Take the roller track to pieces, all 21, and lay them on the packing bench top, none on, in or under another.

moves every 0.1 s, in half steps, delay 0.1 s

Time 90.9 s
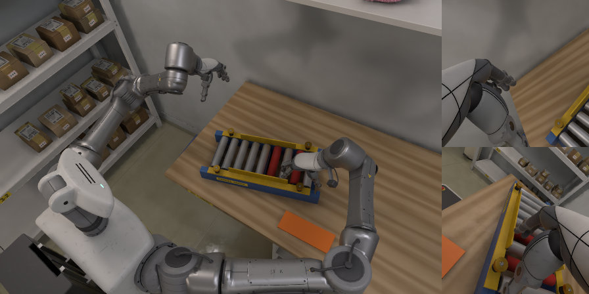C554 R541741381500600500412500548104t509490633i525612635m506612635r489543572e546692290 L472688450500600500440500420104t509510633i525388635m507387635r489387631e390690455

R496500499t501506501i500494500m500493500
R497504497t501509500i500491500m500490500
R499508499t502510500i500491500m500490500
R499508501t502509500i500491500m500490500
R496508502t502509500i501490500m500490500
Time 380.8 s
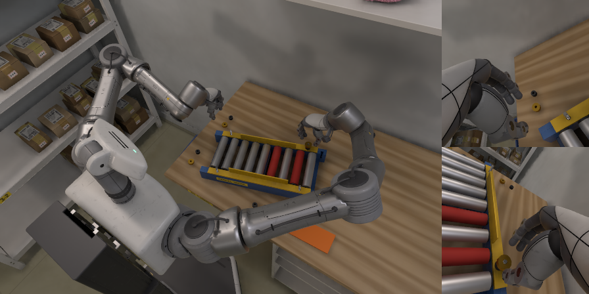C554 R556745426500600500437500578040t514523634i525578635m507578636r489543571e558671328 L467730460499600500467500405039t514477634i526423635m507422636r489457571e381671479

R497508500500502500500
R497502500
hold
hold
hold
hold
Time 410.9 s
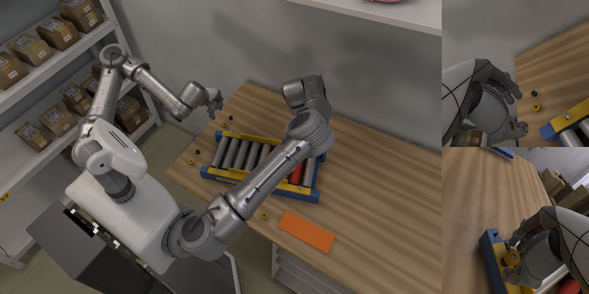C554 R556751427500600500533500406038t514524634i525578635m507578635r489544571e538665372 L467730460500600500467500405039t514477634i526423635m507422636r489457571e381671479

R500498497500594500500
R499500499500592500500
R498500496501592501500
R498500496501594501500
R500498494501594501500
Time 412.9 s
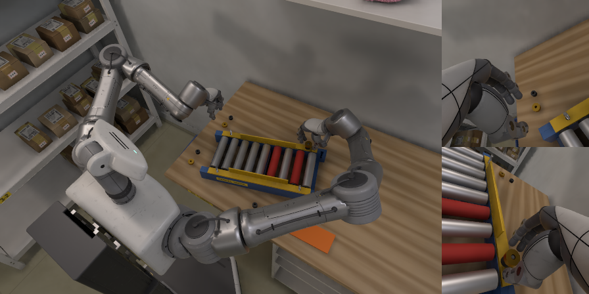C554 R556751426500600499440500580037t514524634i525578635m507577635r489544571e558673329 L467730460499600500467500405039t514477634i526423635m507422636r489457571e381672479

Rt501504500i500497500m500497500
Rt501506500i500495500m500495500
Ri500495500
Rt501505500i500495500m500495500
Rt500500499i500495500m500495500
Rt500499500i500495500m500495500
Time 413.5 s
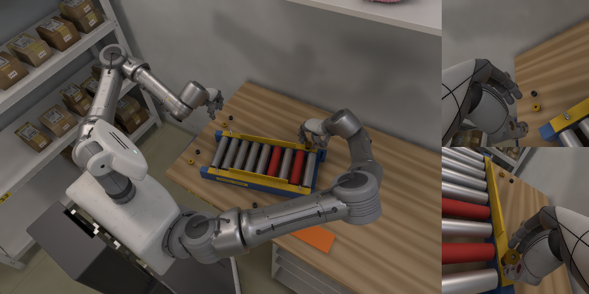C554 R556751426500600500439500580025t515530635i525571635m507571635r489544571e558673329 L467730460500600500467500405039t514477634i526423635m507422636r489457571e381672479

Ri500495500m500495500
Rt500505499i500497499m500498499
Rt502518495i499493497m500493496r500500498
Rt503528490i498488495m499489494r500500497
R499498499500490500500t503530489i498486495m499487494r500500497
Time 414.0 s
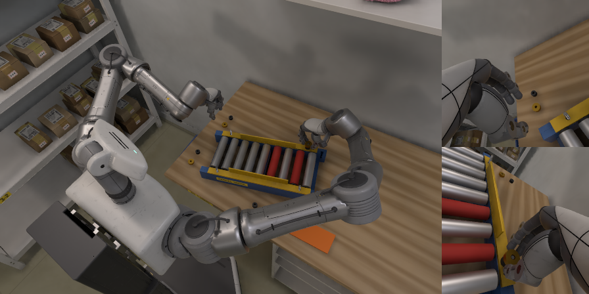C554 R556751426500600500439500579021t515530634i526567635m507567635r489544571e558673329 L467730460500600500467500405039t514477634i526423635m507422636r489457571e381672479

R497496500500474500500t503529489i498485495m500487494r500500497
R497496500500454500500t502528490r500500497
R497498500500434500500t502524492i497487496m500489496r500500497
R497498500500422500500t502527490i497486495m499487495r500500497
R497498500500418500500t502528489i497485494r500501497
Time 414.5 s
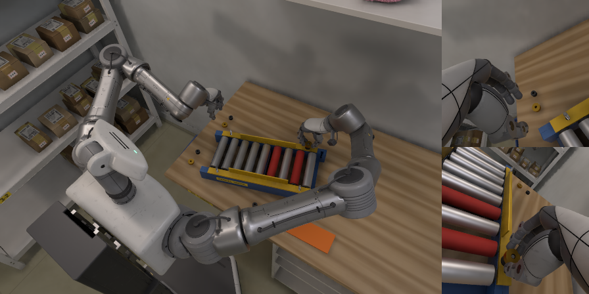C554 R556751426500600500414500551019t516532634i526567635m507567635r489544565e557679340 L467730460499600500467500405039t514477634i526423635m507422636r489457571e381672479

R497498500499416499500t502528489r500501497
R497498500499416499500t502528490
R499498499499416499500t502528490m499486494r500501498
R499498499499418499500t502528490
R499498499498418496500t502527490r499501499
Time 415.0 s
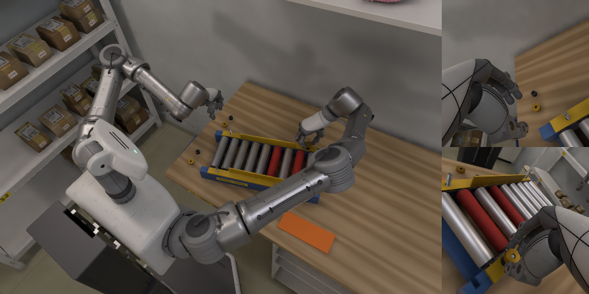C554 R556751426499600501401499484018t516533634i526567635m506567635r489545561e551684357 L467730460500600500467500405039t514477634i526423635m507422636r489457571e381672479

R497498500498416496500t502527490
R497498500497416497500t502527490e452492565
R499496499499418499500t502527490i497484495r500501500
R499498499500416497500t502527490
R497498497500416497500t501527490
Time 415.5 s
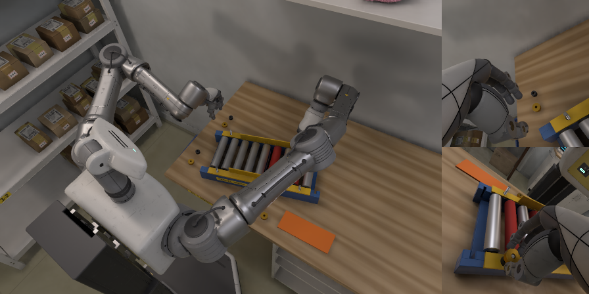C554 R556751427499600501439500421018t516533634i526568635m505567635r488546560e541682372 L467730460500600500467500405039t514477634i526423635m507422636r489457571e381671479

R499498499500416497500t501527490
R499496499500416497500t501527490i497484494
R499496499500416497500t501527490
R499498499500416497500t501527490
R499498499501416499500t501527490e493452490
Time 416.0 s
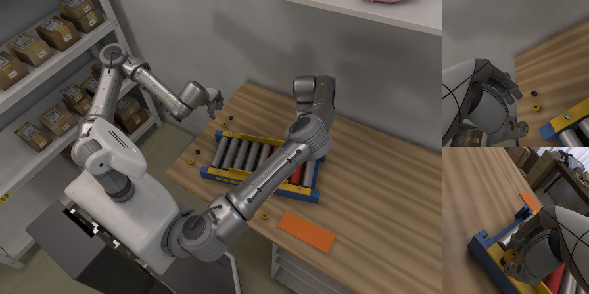C554 R556751426500600500518500402018t516533634i526567635m505566635r489547560e538669373 L467730460500600500467500405039t514477634i526423635m507422636r489457571e381671479

R499498499500418500500t501527490
R500496500500418500500t501527490m501487494
R501496499500416500500t501527490
R500496497501416499500t500527490
R499496499501416499500t500528489
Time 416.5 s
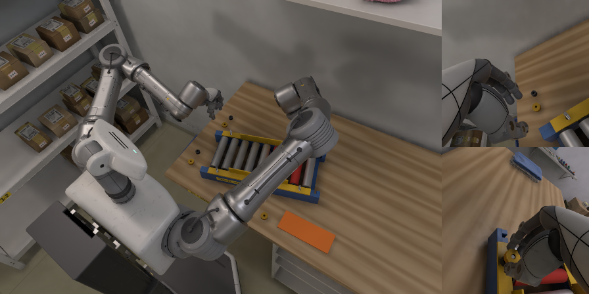C554 R556751426499600500576500435018t516532634i526567635m507567635r489547560e539659368 L467730460500600500467500405039t514477634i526423635m507422636r489457571e381672479

R500496500503418500500t500528489
R500496500501418501500t500528489
R500496500500418500500t500528489e521480446
R500496500500418500500t500528489
R497498500501418501500t500529489
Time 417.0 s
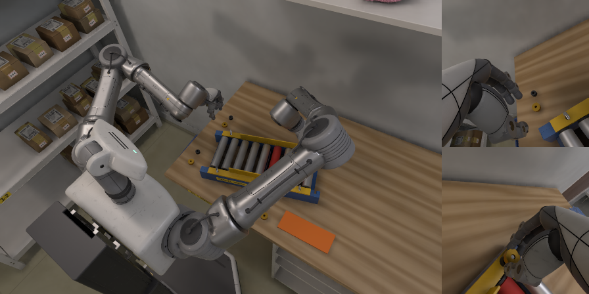C554 R556751426500600499600500506019t515532634i526567635m507566635r489547560e544651354 L467730460500600500467500405039t514477634i526423635m507422636r489457571e381672479

R497498500501418501500t500529489
R499496499501418501500t500529489e525506436
R499496499501418501500t500529489
R497496500503428500500t500529489
R497498500503444500500t500529489
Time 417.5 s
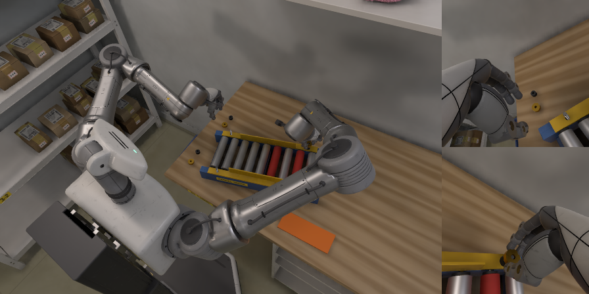C554 R556751426500600499568501573019t515532634i526567635m507566635r489547560e550651336 L467730460500600500467500405039t514477634i526423635m507422636r489457571e381671479

R497498500501464501500t500529489
R499498499501484501500t500529489
Rt500529489
Rt500529489m499488495
Rt500529489
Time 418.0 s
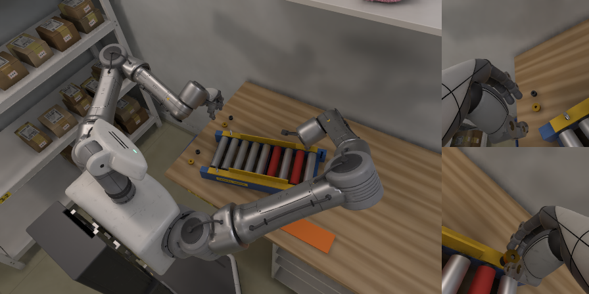C554 R556751426500600500545500590019t515532634i526567635m507566635r489547560e553654330 L467730460500600500467500405039t514477634i526423635m507422636r489457571e381671479

Rt500515496i499493498m500494498
Rt500499500i500499500m501500500
Ri500501500m501500500
Rm500501500
R496498499t500500499i500501500
Ri500501500m500501500
Rt499496500i500505500m500505500
Rt499493500i500508500m500510499r500498505
Rt499495501m500509500r500499505
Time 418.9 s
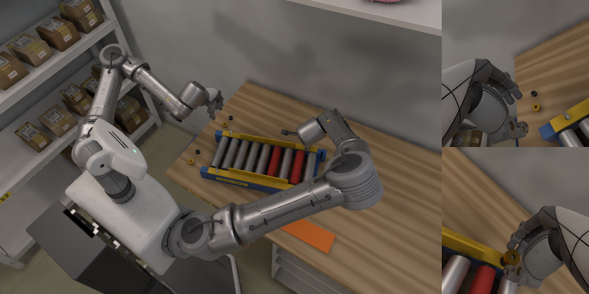C554 R556751426500600500545500589026t515528633i526570635m507570635r489547560e553654330 L467730460500600500467500405039t514477634i526423635m507422636r489457571e381671479

Rm500504500r500499506
Rr500499505
Rt500501500r501498505
R499498499500510500500i499501500
R499498499500528500500
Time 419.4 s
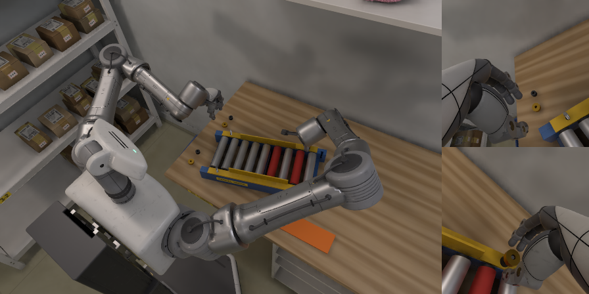C554 R556751426500600500545500589038t514523634i526577635m507578635r489544569e553654330 L467730460500600500467500405039t514477634i526423635m507422636r489457571e381671479

R496498499499552501500r500500501e482480546
R494498500500574500500
R496496502500588497500
R499496501497594497500
R497498500499596499500e466502592
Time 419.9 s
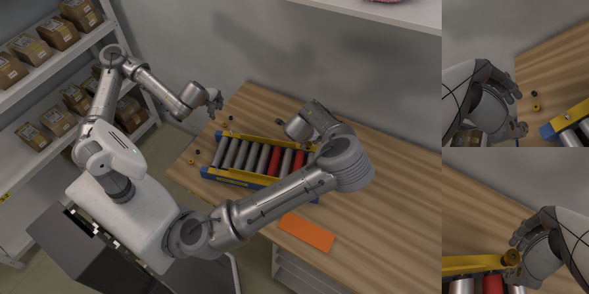C554 R556751426499600501583501556038t514524634i525578635m507578635r489544571e548650341 L467730460499600500467500405039t514477634i526423635m507422636r489457571e381671479

R497500500499596499500
R499498499497594497500
R499498499497594500500
R496498499499594499500
R496500499499594499500
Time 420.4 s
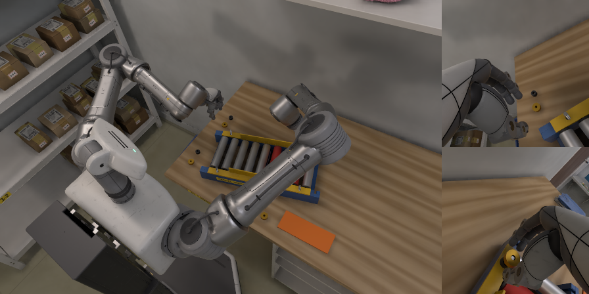C554 R557751426499600501596501473038t514524634i525578635m507578635r489544571e541653360 L467730460500600500467500405039t514477634i526423635m507422636r489457571e381671479

R497500500497594500500
R499500499499596501500e482554551
R499500499500594500500
R499498499500594500500
R497498497500594500500
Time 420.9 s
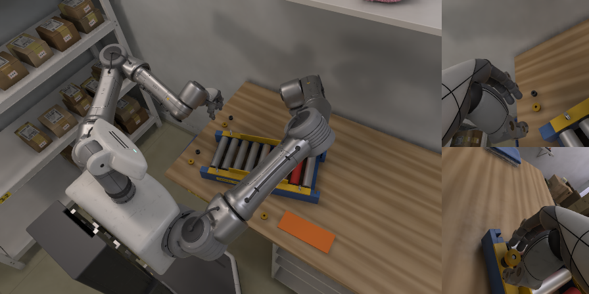C554 R557751427500600501541500409038t514524634i525578635m507578635r489544571e537665372 L467730460500600500467500405039t514477634i526423635m507422636r489457571e381672479

R498500496500594500500
R497500497501592501500
R498500496501592501500
R498500496501594501500
R500500497501594501500
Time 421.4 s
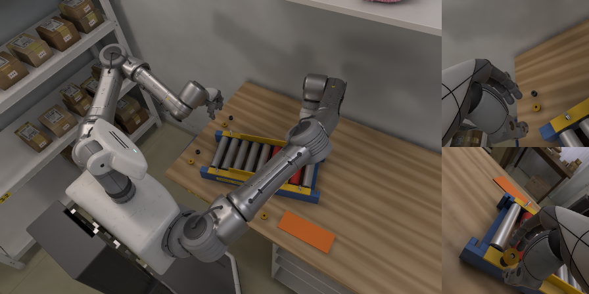C554 R556751427501600500458501409038t514524634i525578635m507578635r489544571e539679374 L467730460500600500467500405039t514477634i526423635m507422636r489457571e381671479

R500500497501594501500
R500498494501594501500
R498498496501594501500e540502434
R498498496501594501500
R499498499501594501500
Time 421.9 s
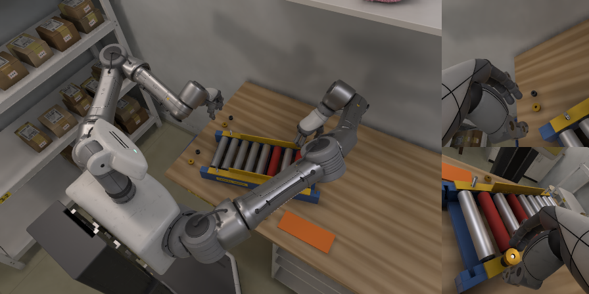C554 R556751427501600499404501472038t514524634i525578635m507578635r489544571e548683361 L467730460500600500467500405039t514477634i526423635m507422636r489457571e381672479

R499498499504596501500
R497498497504596501500
R497496497504594501500e524472407
R497496497503584500500
R497496497503566500500
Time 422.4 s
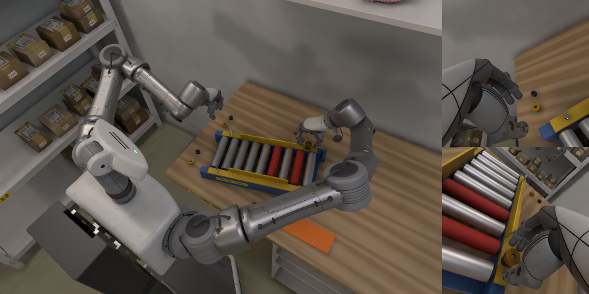C554 R556751426500600498421501561038t514524634i525578635m507577635r489544571e558675334 L467730460500600500467500405039t514477634i526423635m507422636r489457571e381671479

R497498497503542500500
R497496500503518500500
R497498500503504500500
R497498500
hold
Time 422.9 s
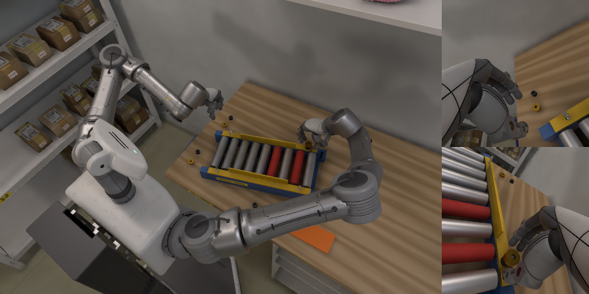C554 R556751426500600499439500579038t514524634i525578635m507577635r489544571e558673329 L467730460500600500467500405039t514477634i526423635m507422636r489457571e381672479

Rt501504500i500497500m500497500
Rt501505500i500496500m500496500
Rt501505500i500496500m500496500
Rt501504500i500495500m500496500
Rt501504500i500496500m500496500
